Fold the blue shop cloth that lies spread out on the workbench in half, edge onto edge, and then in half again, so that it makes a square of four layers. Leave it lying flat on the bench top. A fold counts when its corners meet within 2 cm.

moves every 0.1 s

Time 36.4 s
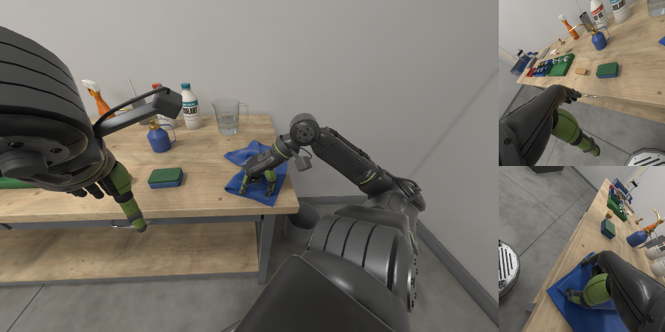C538 R510593343501600500400501505035t528522624i521600626m506544570r490541563l479540557e594580323 L449555299500600499573499432096t515512623i521394624m504394625r487393622l472396602e409505232 E453539

R499504499500500500500
hold
hold
Rt504479499
Rt511478498
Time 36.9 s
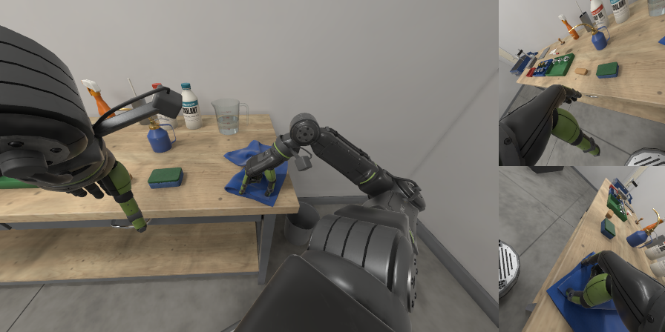C538 R510593343501600500400501505036t528521624i521600626m506544570r490541563l479540557e594580323 L449555299500600499573499432096t515512623i521394624m504394625r487393622l472396602e410505232 E453539

hold
hold
hold
Rt502493500
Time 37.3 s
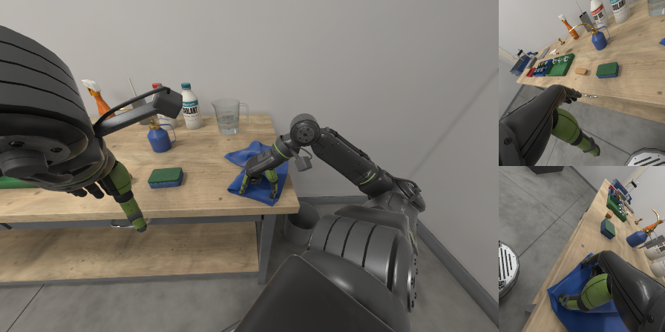C539 R510593343501600500400501505050t537507623i521599626m506544570r490541563l479540557e594581323 L449555299500600499573499432096t515512623i521394624m504394625r487393622l472396602e410505232 E453539

hold
hold
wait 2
R500504497500493499500
R499504495500486499500
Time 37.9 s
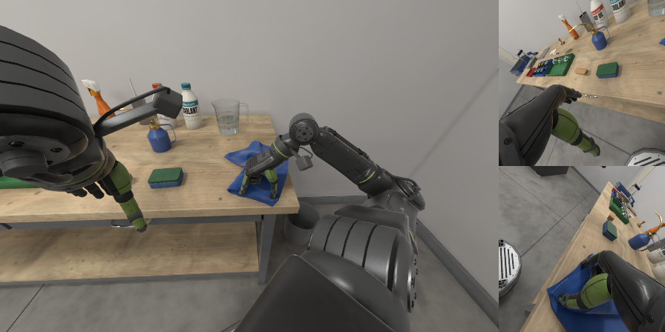C539 R509593343501600500400501501049t537507624i521599626m506544570r490541563l479540557e594580323 L449555299500600499573499432096t515512623i521394624m504394625r487393622l472396602e410505232 E453539

R498504494500484499500
R498504494501483499500
R499504494501483500500
R499502494500484500500
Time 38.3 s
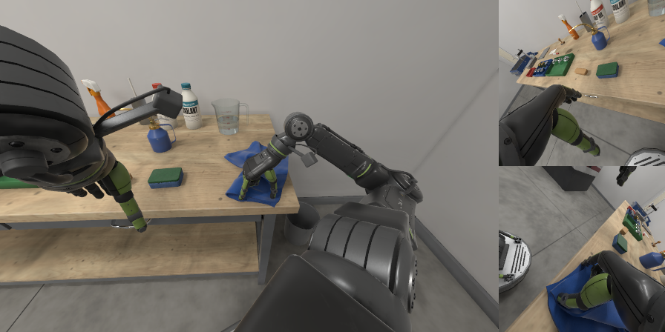C539 R508593340501600501403501475049t540507623i520598626m506544570r490541563l479540557e593577326 L449555299500600499573499432096t515512623i521394624m504394625r487393622l472396602e410505232 E453539

R500496496500489499500
R501488500500496499500
R501474507500503500500
R500463514500508501500
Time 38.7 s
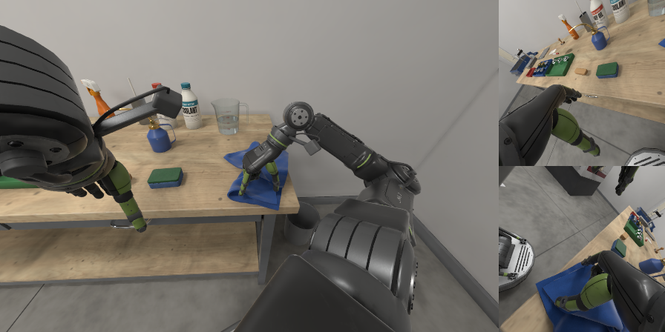C539 R509588341502600500404502471057t539500623i521600626m506544570r490541563l479540557e591573329 L449555299500600499573499432096t515512623i521394624m504394625r487393622l472396602e410505232 E453539

R495463522500509500500
R489469528500509500500
R482476532500510501500
R477483534500510501500
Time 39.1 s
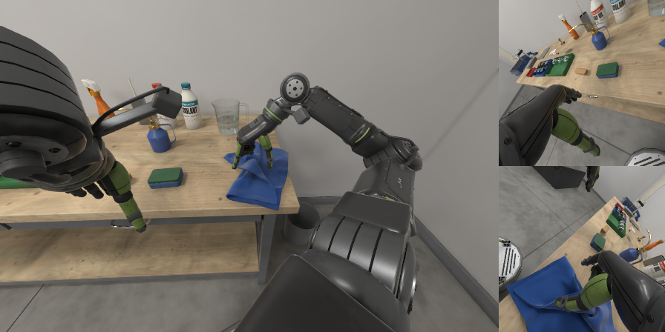C539 R505574353501600500401501485057t539500623i521600626m506544570r490541563l479540557e588559335 L449555299500600499573499432096t515512623i521394624m504394625r487393622l472396602e409505232 E453539

R474489535501509500500
R474493532501509500500
R483497519501506501500
R494499506
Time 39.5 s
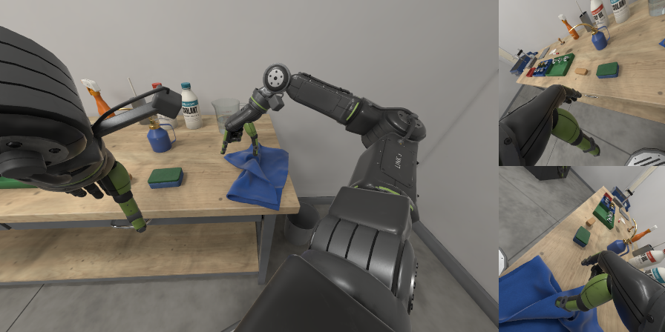C539 R495571366501600500400501496057t539500623i521601626m506544570r490541563l479540557e583543339 L449555299500600499573499432096t515512623i521394624m504394625r487393622l472396602e410505231 E453539

hold
hold
hold
hold
Rt499499500m500500501
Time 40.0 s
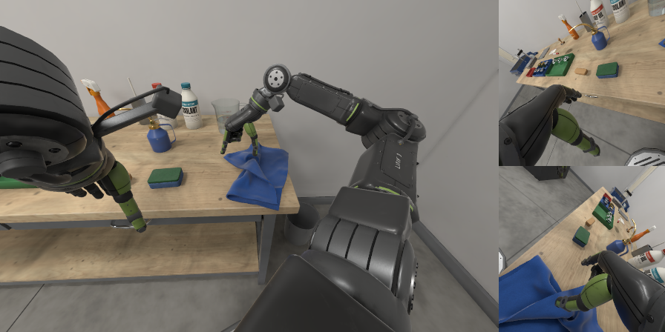C539 R495571366500600500400500496057t539500623i521601626m506544570r490541563l479540557e583544339 L449555299500600499573499432096t515512623i521394624m504394625r487393622l472396602e410505232 E453539

Rt495497501i500503499m499499512r500500502l500499501
Rt487492501i500504499m498511536r499500526l502496513
Rt481490500i500505498m498540550r498524553l500506538
Rt484492499m498555541r495552554l495538549
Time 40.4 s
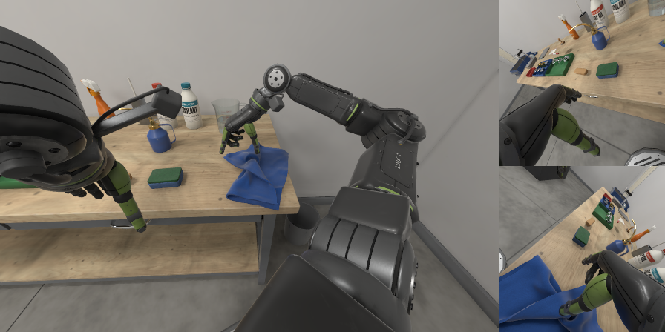C539 R495571366500600500400500496079t523491624i521604625m504566617r489549605l479538584e583544339 L449555299500600499573499432096t515512623i521394624m504394625r487393622l472396602e410505232 E453539

Rt489495499m500545518r498563531l492566531
Ri500501500r500544506l494553509
Rm500514499r501518499l498526495
Rt499500500r501507498l499510495
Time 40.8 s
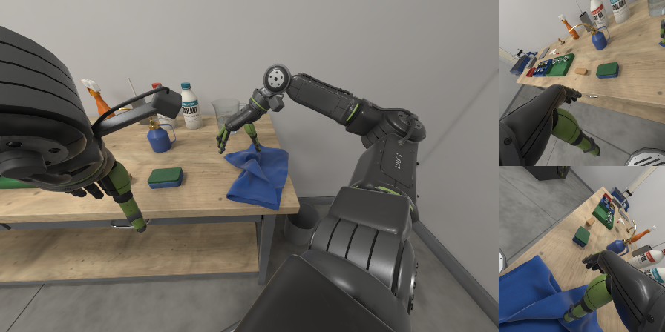C539 R495571366500600500400500496096t516487623i521606624m504603626r487604622l473598605e583544339 L449555299500600499573499432096t515512623i521394624m504394625r487393622l472396602e410505232 E453539

hold
Rl499505498
R504499507r500501500
R510500522500501500500
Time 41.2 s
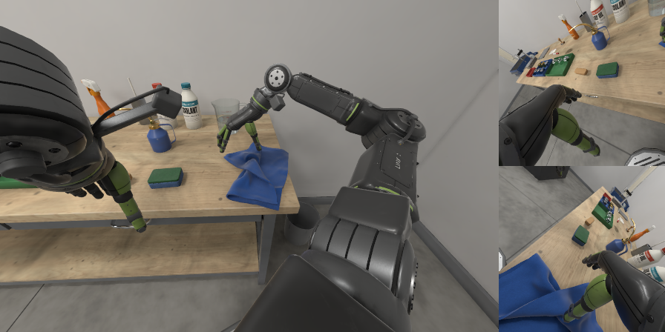C539 R496571369500600500400500496096t515488623i521606624m504607625r488607621l472605602e583544339 L449555299500600499573499432096t515512623i521394624m504394625r487393622l472396602e410505232 E453539

R515502533500502500500
R516504536500502500500
R515507536500502500500
R514510535501502500500
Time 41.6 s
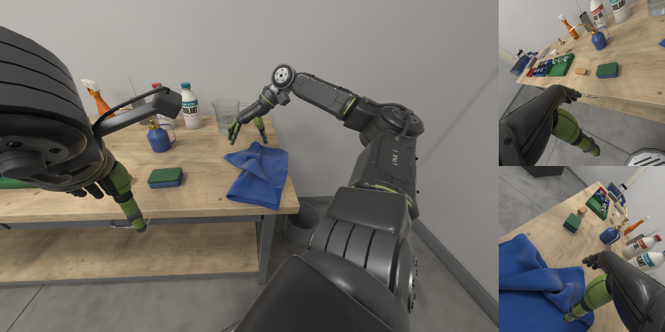C539 R503575385500600499400500499096t515488623i521606624m504607625r488607622l472605602e581542339 L449555299500600499573499432096t515512623i521394624m504394625r487393622l472396602e409505231 E453539

R512516531501502500500
R510524526
R506528518501501500500
R502528508
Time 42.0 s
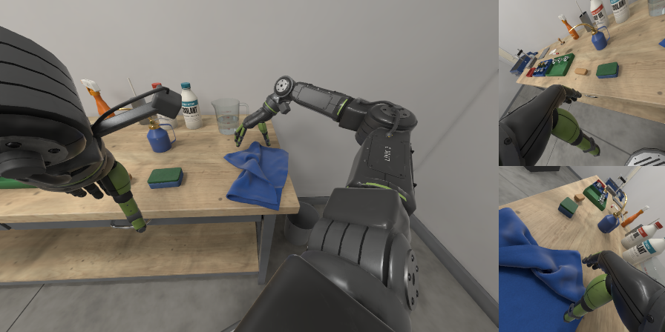C539 R507586395500600500400500501096t515488623i521606624m504607625r488607622l472605602e579541341 L449555299500600499573499432096t515512623i521394624m504394625r487393622l472396602e410505231 E453539

R501525500
R500520498
R500513498
R500505498
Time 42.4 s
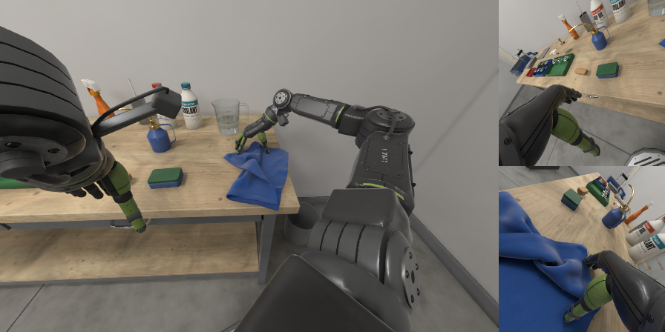C539 R507594395500600500400500501096t515488623i521606624m504607625r488607622l472605602e579544341 L449555299500600499573499432096t515512623i521394624m504394625r487393622l472396602e409505231 E453539

hold
hold
R500497494500497500500m500499500
R499496490500495500500
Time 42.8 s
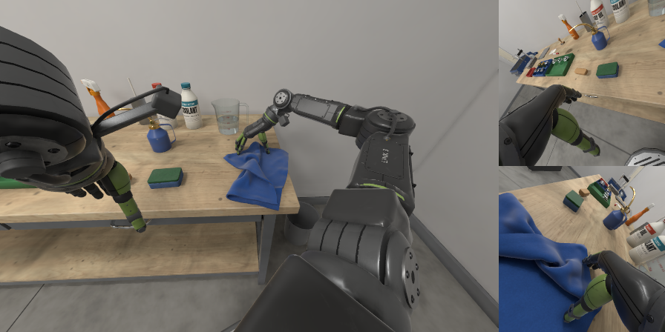C539 R507593394500600500400500498096t515488623i521606624m504606625r488607622l472605602e580544341 L449555299500600499573499432096t515512623i521394624m504394625r487393622l472396602e409505231 E453539

R499500492
R500504496
R500504498
hold
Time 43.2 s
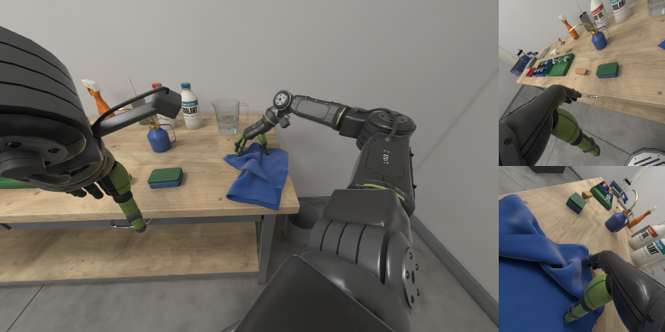C539 R507594393499600501400499497096t515487623i521606624m504606625r488607622l472605602e580545341 L449555299500600499573499432096t515512623i521394624m504394625r487393622l472396602e409505232 E453539

R500502499499499499500m501500500
Rm501501500
R501502499500500499500
R501502498
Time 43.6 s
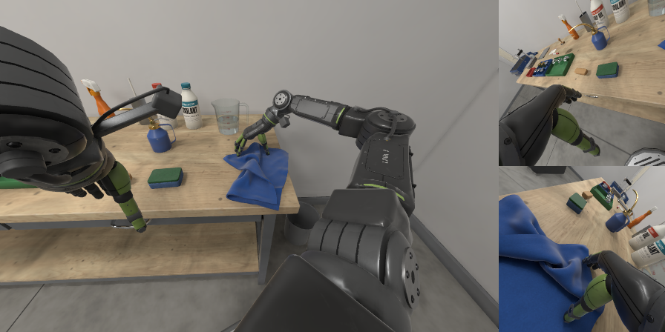C539 R507594393499600500400499496096t515487623i521606624m504607625r488607622l472605602e580544341 L449555299500600499573499432096t515512623i521394624m504394625r487393622l472396602e410505232 E453539

Rt500501500
R499502500m501500501
R490502505499496499500e486491507
R481502510500492499500t500502501
